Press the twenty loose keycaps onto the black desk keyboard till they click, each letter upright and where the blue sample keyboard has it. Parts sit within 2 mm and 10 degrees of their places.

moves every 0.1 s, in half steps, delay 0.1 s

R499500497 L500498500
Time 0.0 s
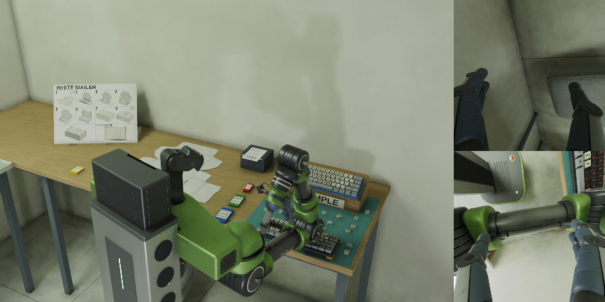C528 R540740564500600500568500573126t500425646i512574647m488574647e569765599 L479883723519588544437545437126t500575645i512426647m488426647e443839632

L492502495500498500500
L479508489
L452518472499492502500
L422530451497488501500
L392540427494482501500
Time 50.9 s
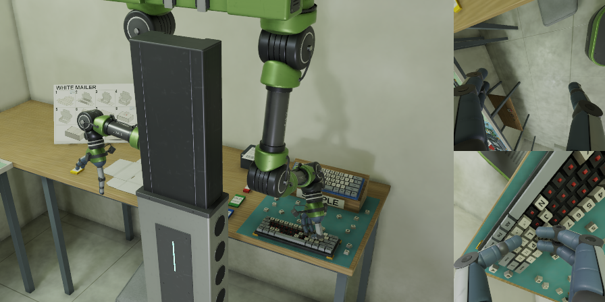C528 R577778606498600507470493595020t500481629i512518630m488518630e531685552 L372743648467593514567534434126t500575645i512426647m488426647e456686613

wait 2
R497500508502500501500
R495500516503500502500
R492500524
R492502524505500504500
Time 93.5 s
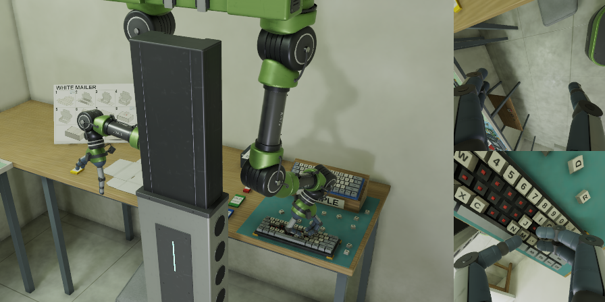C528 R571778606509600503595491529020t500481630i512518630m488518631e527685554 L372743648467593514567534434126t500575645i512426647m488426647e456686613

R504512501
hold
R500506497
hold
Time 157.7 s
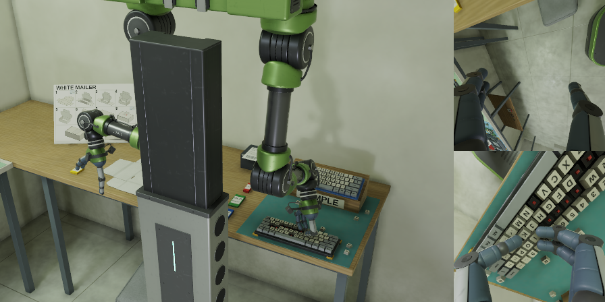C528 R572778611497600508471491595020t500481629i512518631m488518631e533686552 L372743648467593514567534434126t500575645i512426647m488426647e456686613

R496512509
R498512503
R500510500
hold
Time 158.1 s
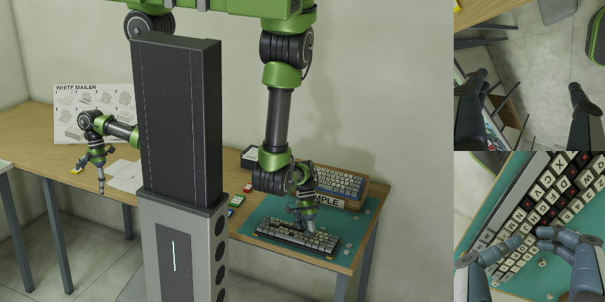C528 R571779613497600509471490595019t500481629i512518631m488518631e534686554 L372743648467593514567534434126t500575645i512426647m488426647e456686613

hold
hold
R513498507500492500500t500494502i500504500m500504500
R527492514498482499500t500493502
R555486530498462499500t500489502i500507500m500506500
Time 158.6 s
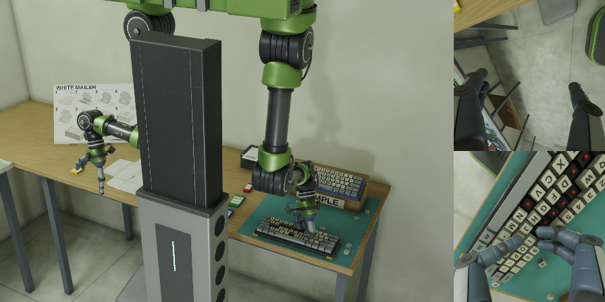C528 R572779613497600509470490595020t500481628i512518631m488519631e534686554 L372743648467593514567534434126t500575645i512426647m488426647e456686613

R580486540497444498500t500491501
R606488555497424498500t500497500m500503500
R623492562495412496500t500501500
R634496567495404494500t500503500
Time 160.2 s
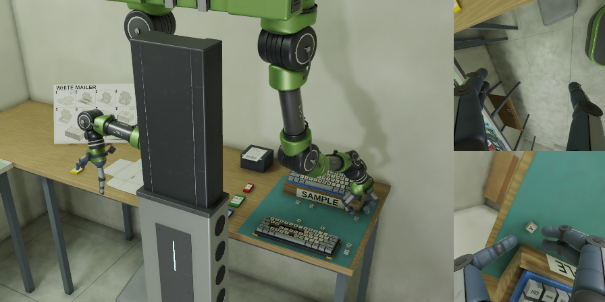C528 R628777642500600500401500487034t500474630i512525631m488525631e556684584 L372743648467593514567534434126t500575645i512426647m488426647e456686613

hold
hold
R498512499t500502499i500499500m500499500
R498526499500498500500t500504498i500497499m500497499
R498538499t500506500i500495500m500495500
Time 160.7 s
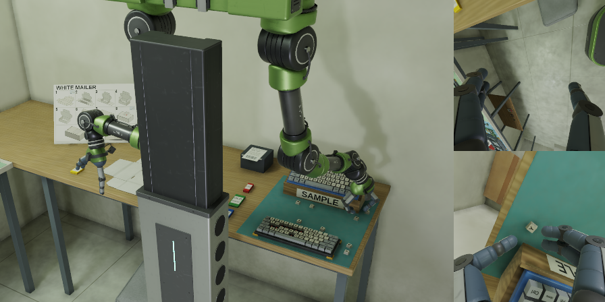C528 R628777642500600500401500487034t500474630i512525631m488525631e556684584 L372743648467593514567534434126t500575645i512426647m488426647e456686613

R498540499t500505500i500495500m500495500
R498536499t500501500i500499500m500499500
R498528499t500504498i500496499m500497499
R500516497t500501500i500498500m500499500
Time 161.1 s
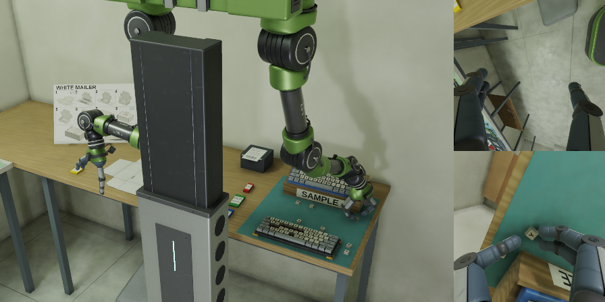C528 R628784642500600500401500486024t500479629i512521631m488520631e559683586 L372743648467593514567534434126t500575645i512426647m488426647e456686613

hold
R500502497t500499501
Rt500503500i500496500m500496500
Rt500505500i500495500m500495500
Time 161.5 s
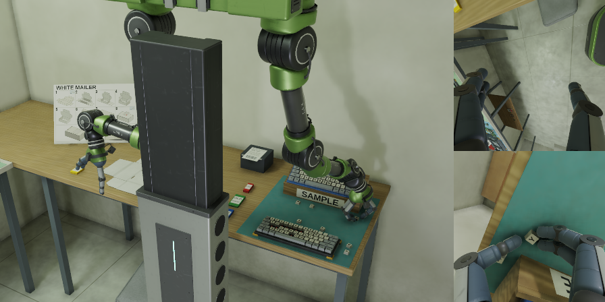C528 R628786642500600500401500486021t500480629i512519631m488519631e560683588 L372743648467593514567534434126t500575645i512426647m488426647e456686613

Ri500495500m500495500
Rt500504500i500495500m500495500
Rt500505500i500495500m500495500
Rt500502500i500498500m500498500
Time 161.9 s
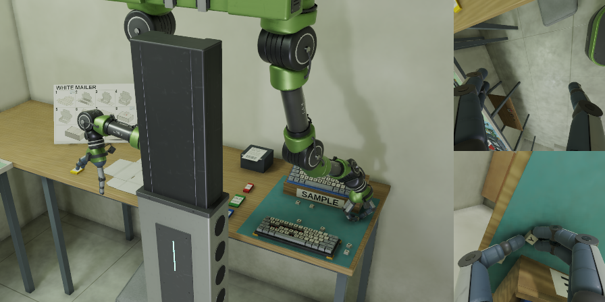C528 R628786642500600500401500486011t500485629i512513631m488514631e560683588 L372743648467593514567534434126t500575645i512426647m488426647e456686613

Rt500501499i500499499m500499499
Rt500503497i500497497m500497497
Rm500497498
Rt500504498
hold
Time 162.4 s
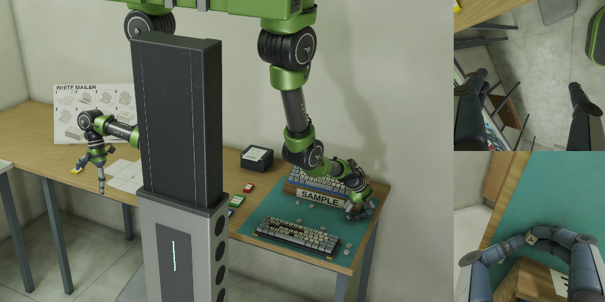C528 R628786642500600500401500486010t500486628i512513630m488513630e560683588 L372743648467593514567534434126t500575645i512426647m488426647e456686613

Ri500496499
hold
hold
R500490500
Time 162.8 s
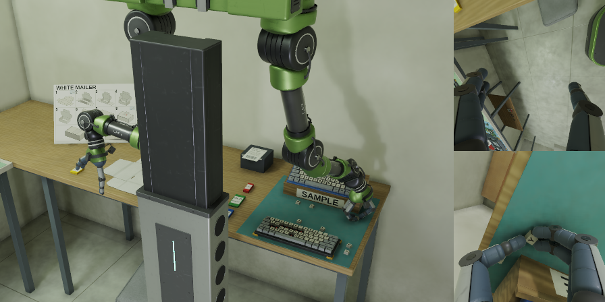C528 R628786642500600500401500486010t500486628i512513631m488513631e560683588 L372743648467593514567534434126t500575645i512426647m488426647e456686613

R500478500503500500500
R500456500
R500434497503504500500
R500414497500516500500
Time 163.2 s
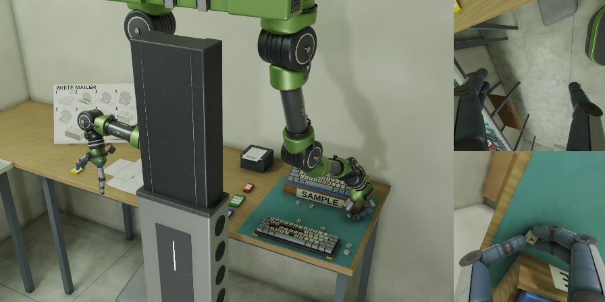C528 R628783642500600501401500486009t500487628i512513631m488513631e558684586 L372743648467593514567534434126t500575645i512426647m488426647e456686613

R500406497500532500500
R500416500499548502500
R498436499499562502500
R500460500499572502500
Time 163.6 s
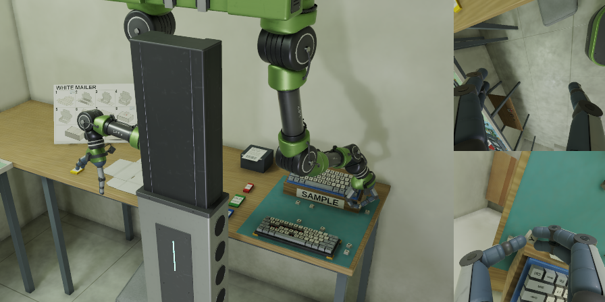C528 R628769642500600501400500500009t500487628i512513631m488513631e554685582 L372743648467593514567534434126t500575645i512426647m488426647e456686613

R500478500499576502500
R500490500499578502500
R501494498499578502500
R500498497500578500500t500502500i500496497m500496498
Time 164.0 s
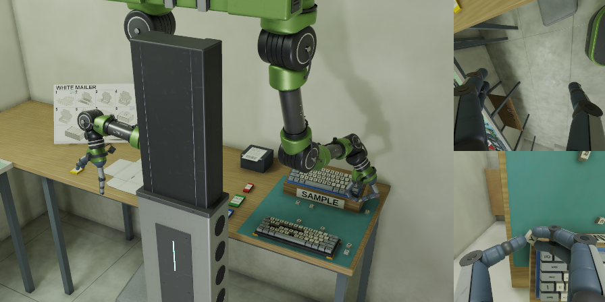C528 R628765642499600501408499540009t500487628i512512631m488513631e557684586 L372743648467593514567534434126t500575645i512426647m488426647e456686613

R500498497500578500500
R498498499500578500500
R498498499499578502500
R498498499499578502500
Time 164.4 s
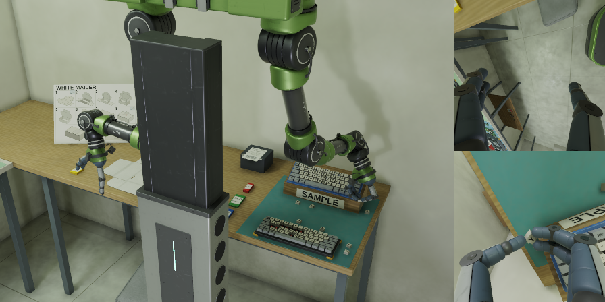C528 R628764642500600502434499575009t500487629i512512630m488513631e562681592 L372743648467593514567534434126t500575645i512426647m488426647e456686613

R500498497500578503500
R500498497502578501500
R495498496502578501500
R485498494502578501500
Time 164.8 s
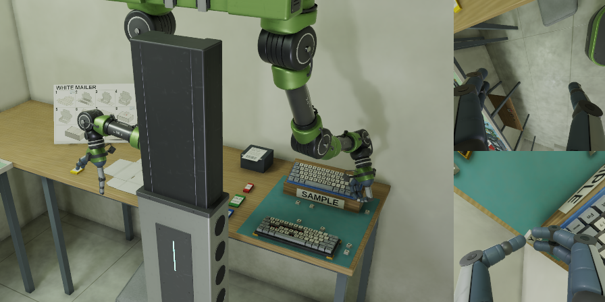C528 R628765642500600503473498596009t500487629i512512630m488513631e568678598 L372743648467593514567534434126t500575645i512426647m488426647e456686613

R474498488504576501500
R460498481508576499500
R448498477514578498500
R442498475519578494500
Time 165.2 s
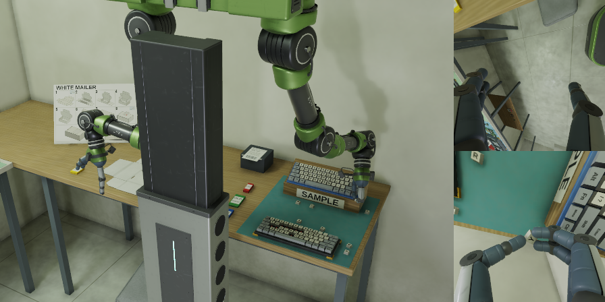C528 R625765641502600505516495599009t500487629i512512630m488513631e570677598 L372743648467593514567534434126t500575645i512426647m488426647e456686613

R437498474521578491500
R437498474520578490500
R437498474513578492500
R436500476508578496500
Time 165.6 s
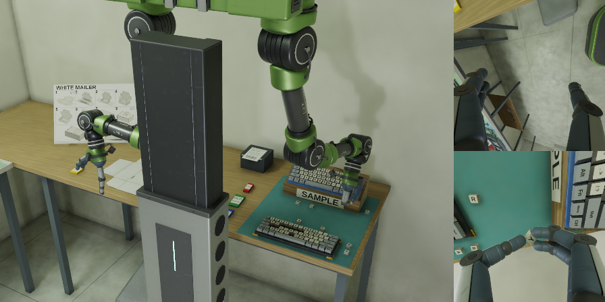C528 R615764637511599513556483581009t500487629i512512630m488513631e560683586 L372743648467593514567534434126t500575645i512426647m488426647e456686613

R438500477503578500500
R438500477498578506500
R440498477495576511500
R440498477494576518500
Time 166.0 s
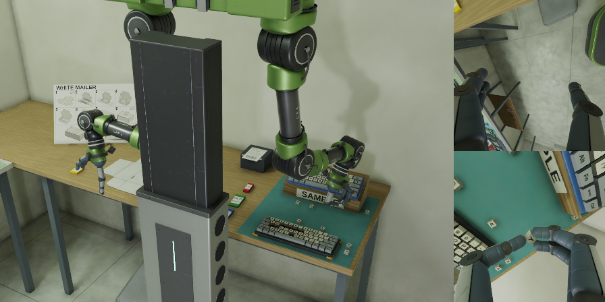C528 R605764634518598509585480549009t500487629i512512630m488513631e551686578 L372743648467593514567534434126t500575645i512426647m488426647e456686613

R440498477495578521500i500498499
R442500475498578520500
R440500477498578516500
R439500475500578510500
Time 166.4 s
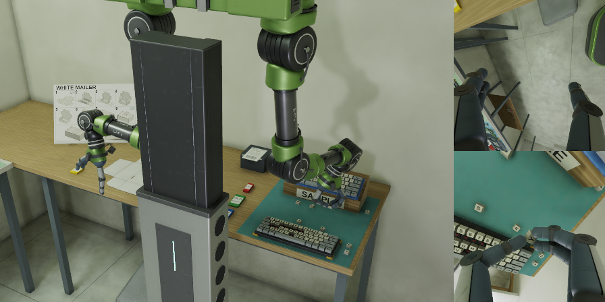C528 R596764630510600500599490509009t500487629i512512630m488513631e547687574 L372743648467593514567534434126t500575645i512426647m488426647e456686613

R439498475501578506500
R437498474502578501500
R437498474500578500500
R439500475500578500500
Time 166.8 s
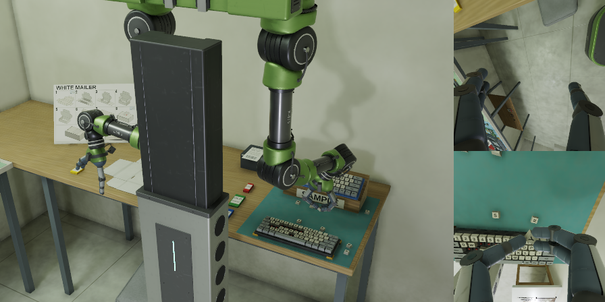C528 R586764626505600497594494466009t500487629i512512630m488513631e538687565 L372743648467593514567534434126t500575645i512426647m488426647e456686613

R439500475500578500500
R440504477501578498500
R439512475501576498500
R442534478501574498500
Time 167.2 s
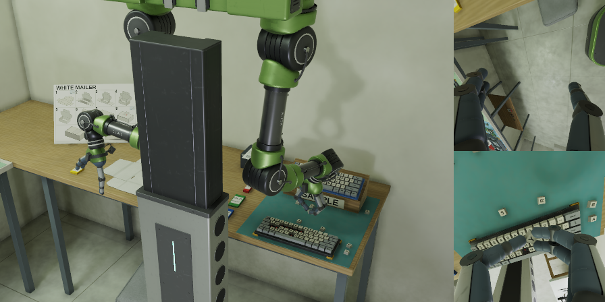C528 R576765623504600495570494429009t500487629i512512631m488513631e527685554 L372743648467593514567534434126t500575645i512426647m488426647e456686613

R446554479500568500500
R458560482500554500500
R472552487500538500500
R484534491
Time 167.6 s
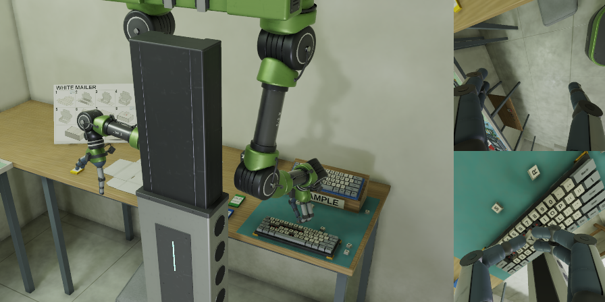C528 R567771619502600493538493408009t500487629i512512631m488513631e522683545 L372743648467593514567534434126t500575645i512426647m488426647e456686613

R492516497501510498500
hold
hold
hold
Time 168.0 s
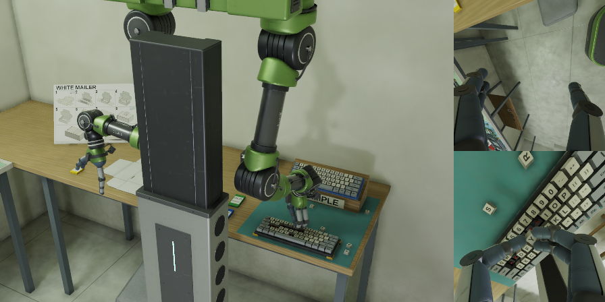C528 R565776619501600493530493405009t500487629i512512631m488513631e522682543 L372743648467593514567534434126t500575645i512426647m488426647e456686613

hold
R500506500
R500512500
R500516500
R500516500
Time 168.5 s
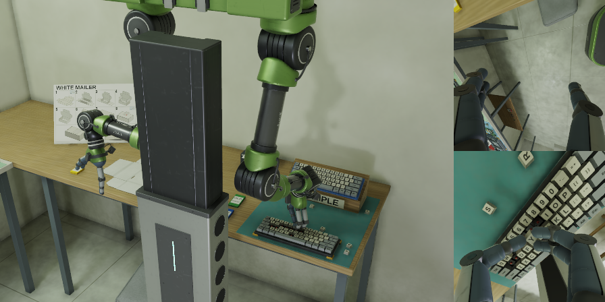C528 R565776619502600493530493405009t500487629i512512631m488513631e522682544 L372743648467593514567534434126t500575645i512426647m488426647e456686613

R500514500500502500500
R500512500t500502499m500497498
Rt500501500i500499500m500499500
Rt500499500i500501500m500501500
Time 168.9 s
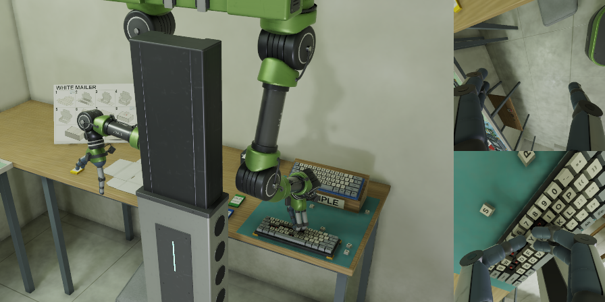C528 R565779619502600493529493405009t500487629i512512631m488513631e523682544 L372743648467593514567534434126t500575645i512426647m488426647e456686613

Rt500498500i500502500m500502500
Rt500496500i500504500m500504500
Rt500496500i500505500m500504500
Rt500496500
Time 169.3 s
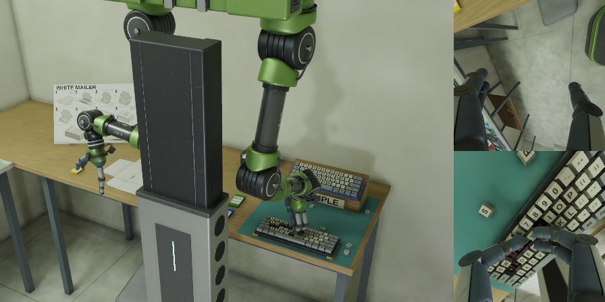C528 R565779619502600493529493404012t500485629i512514631m488514631e523683544 L372743648467593514567534434126t500575645i512426647m488426647e456686613

Rm500502500
hold
R501494498
R501488498
hold
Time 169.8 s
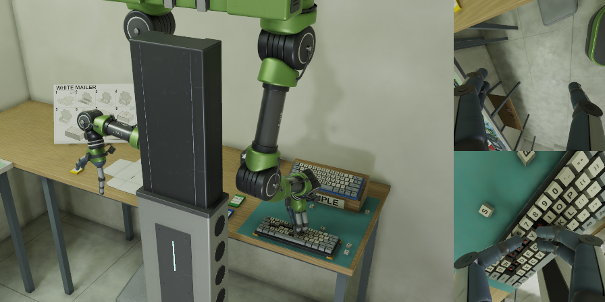C528 R565779619502600493529493404020t500481629i512518631m488518631e523683544 L372743648467593514567534434126t500575645i512426647m488426647e456686613

hold
hold
hold
R501498491498500499500
R506498482497500498500
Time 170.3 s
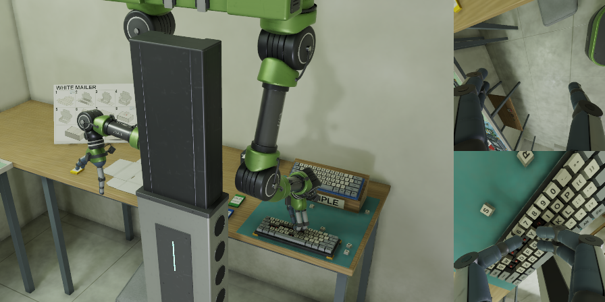C528 R565778619502600493529493404020t500481629i512518631m488518631e523682544 L372743648467593514567534434126t500575645i512426647m488426647e456686613

R507500473495500496500
R507502473
R505506479496500499500
R504512488
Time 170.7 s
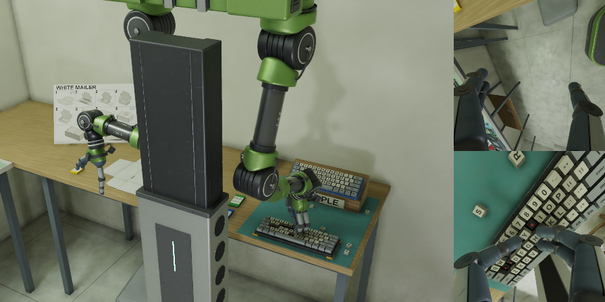C528 R566778615503600492529491405020t500481629i512518631m488518631e521682543 L372743648467593514567534434126t500575645i512426647m488426647e456686613

R502512494
R501510498
hold
hold
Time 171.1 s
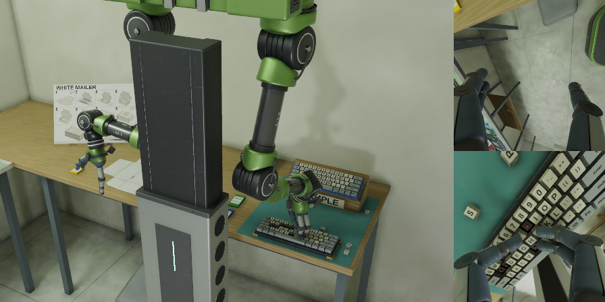C528 R566779614503599490529490405019t500481629i512518631m488518631e521682544 L372743648467593514567534434126t500575645i512426647m488426647e456686613

Rt500499502
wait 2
R503498510502494501500t500494502i500504500m500504500
R507492525502488501500t500493502
R513484557506474502500t500489502i500507500m500507500
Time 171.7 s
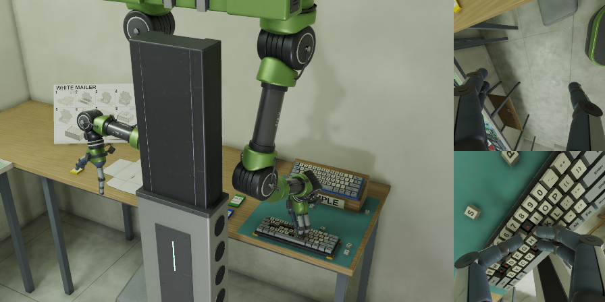C528 R566779614503600491529490405020t500482629i512518631m488518631e521682544 L372743648467593514567534434126t500575645i512426647m488426647e456686613

R518480584509462504500t500490501
R521484604511454505500t500497499
R523490608513454507500t500501499
R519494590510460507500t500503499
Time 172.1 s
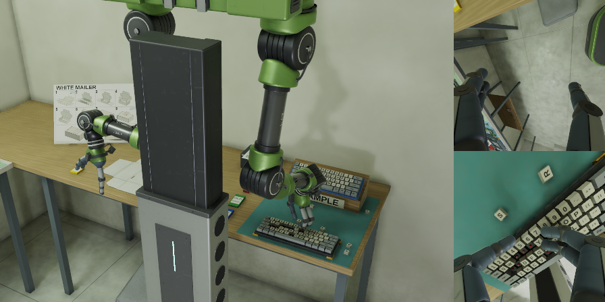C528 R569777626503600495546494411037t500471631i512525631m488525631e528685550 L372743648467593514567534434126t500575645i512426647m488426647e456686613

R515496565506472505500
R509498536505484504500
hold
hold
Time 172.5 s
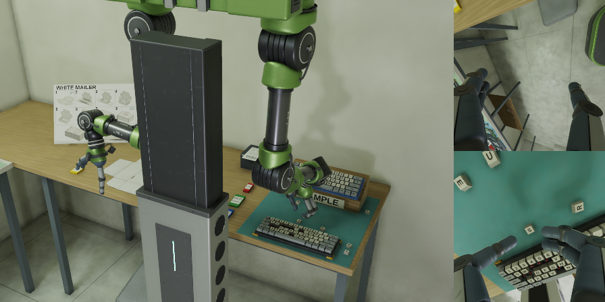C528 R571776638501600499561499421035t500473630i512525631m488525631e535687560 L372743648467593514567534434126t500575645i512426647m488426647e456686613

hold
hold
hold
R498514496i500499500m500499500
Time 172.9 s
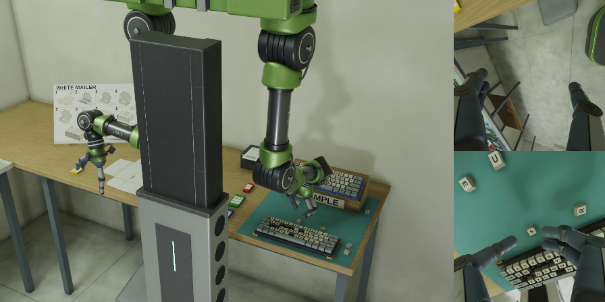C528 R571776639500600500562500422035t500473630i512525631m488525631e536687561 L372743648467593514567534434126t500575645i512426647m488426647e456686613

R495528494t500503499i500498499m500498499
R493540490t500503500i500497500m500497500
R493544490498500499500t500502499i500498499m500498499
R494538491t500502500i500498500m500498500
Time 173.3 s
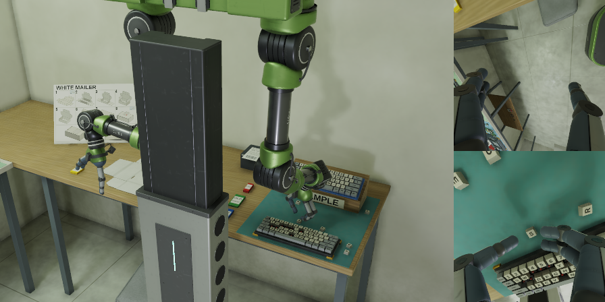C528 R571781638500600500562500422030t500476629i512523631m488523631e536687561 L372743648467593514567534434126t500575645i512426647m488426647e456686613

R496530495t500502499
R500518497t500500501i500500501m500500501
Rt500500501i500499500m500499500
hold
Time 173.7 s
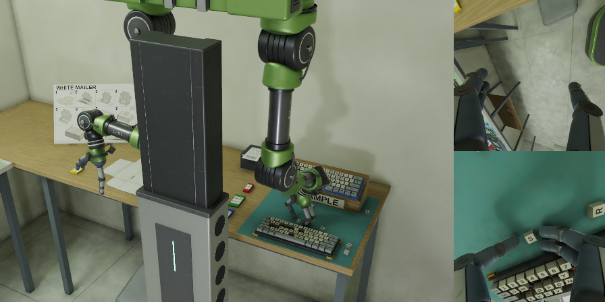C528 R570786637500600499562499422028t500477629i512522631m488522631e537687563 L372743648467593514567534434126t500575645i512426647m488426647e456686613

Rt500504500i500496500m500495500
Rt500506500i500495500m500495500
Ri500495500m500495500
Rt500505500i500495500m500495500
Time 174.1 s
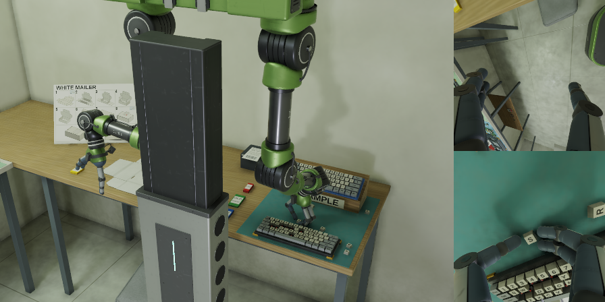C528 R570786637500600499562499422021t500481630i512519631m488518631e537687563 L372743648467593514567534434126t500575645i512426647m488426647e456686613

Rt500505500i500495500m500495500
Rt500505500i500495500m500495500
Rt500505500i500495500m500495500
Rt500505500i500495500m500495500
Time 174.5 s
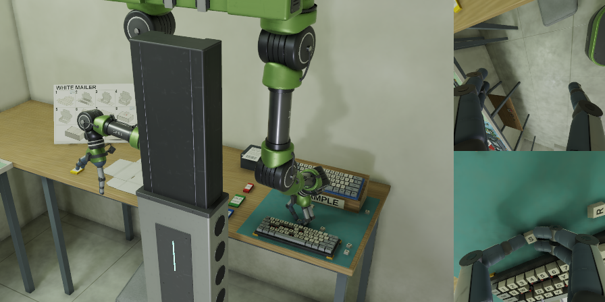C528 R570786637500600499562499422010t500486630i512514631m488513631e537687563 L372743648467593514567534434126t500575645i512426647m488426647e456686613

Rt500500499i500500499m500495500
Ri500500499m500494499
R498502499m500494499
Rt500502499i500499499m500499499
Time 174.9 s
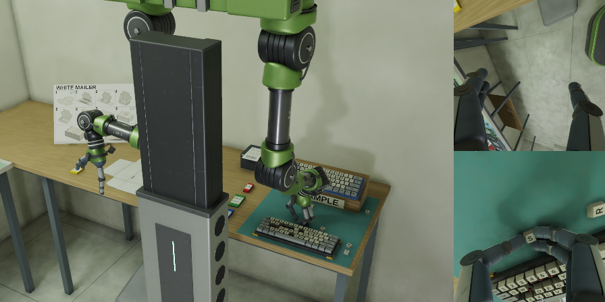C528 R570786637500600499562499422008t500486630i512513631m488508631e537687563 L372743648467593514567534434126t500575645i512426647m488426647e456686613

Rt500504498i500497499
Rt500505498i500496499m500500499
Rt500503499
R500500500i500497499
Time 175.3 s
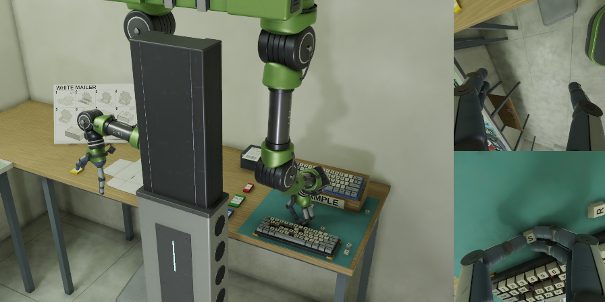C528 R570786637501600499562499422006t500488629i512514631m488508630e537687563 L372743648467593514567534434126t500575645i512426647m488426647e456686613

R503498502502500501500
R507498507
R511498513i500496498
R512500514
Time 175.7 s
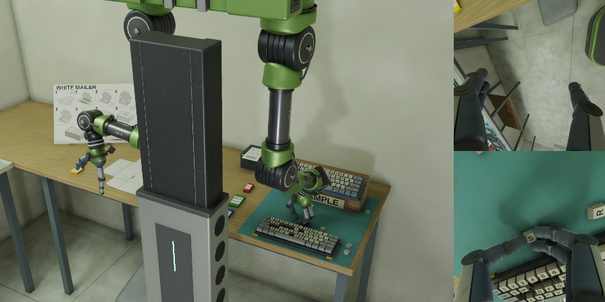C528 R571786638500600500562500422005t500488629i512514631m488508630e538687563 L372743648467593514567534434126t500575645i512426647m488426647e456686613

R511500513t500501500
R509500509
hold
R502502501i500498499m500501500
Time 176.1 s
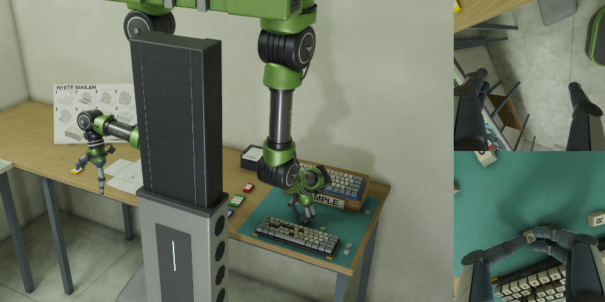C528 R572786640500600500562500422006t500488629i512513631m488508630e539687566 L372743648467593514567534434126t500575645i512426647m488426647e456686613

Rt500500499i500499500m500501500
Rt500499500i500502500m500502500
Rt500497500i500503500m500503500
Rt500496500i500505500m500504500
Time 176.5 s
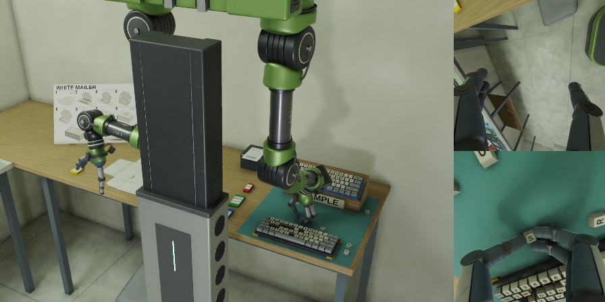C528 R572786640500600500562500422007t500487629i512514631m488509630e539687566 L372743648467593514567534434126t500575645i512426647m488426647e456686613

R501500498t500492500i500508500m500511500
Rt500492500i500506500m500511500
hold
hold
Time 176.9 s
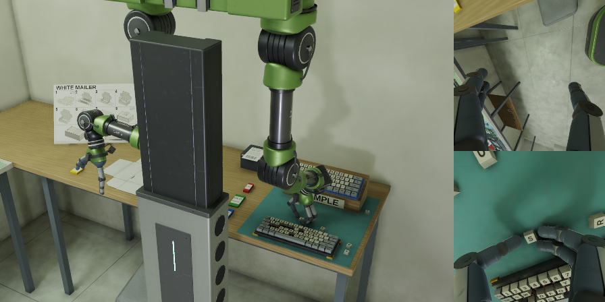C528 R573786640500600500562500422024t500479629i512521631m488519630e540687566 L372743648467593514567534434126t500575645i512426647m488426647e456686613

hold
R500492500t500496500i500503499m500504500
R500482500
R498466499i500503500
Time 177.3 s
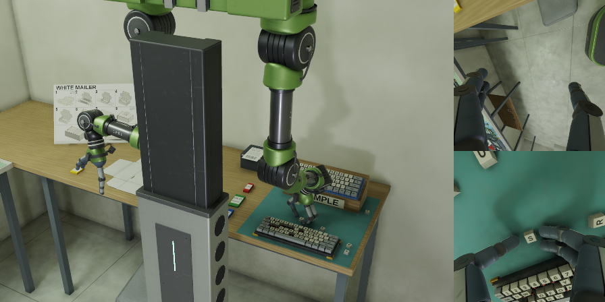C528 R573785640500600500562500422030t500476629i512523631m488523630e539687566 L372743648467593514567534434126t500575645i512426647m488426647e456686613

R500454497
R500450497
R501458498
R500470497
